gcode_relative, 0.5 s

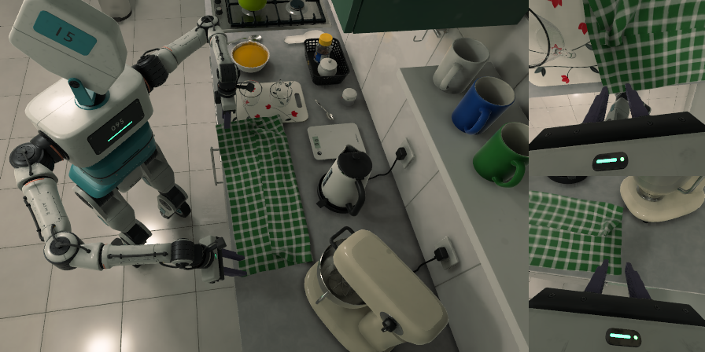R 686 -60 69, 43 44 -79, 71 -70 0, 40. L 273 366 77, -4 -4 -100, 74 -67 -1, 40. Camera 898 -325 1237, -26 43 -86, 80 59 5

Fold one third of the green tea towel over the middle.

T1 G91 G1 X-0.1 Y0.1 Z-0.5
T2 G91 G1 X-5.1 Y-6.6 Z-0.1 A-0.1 B0.3 C0.0 S40.2
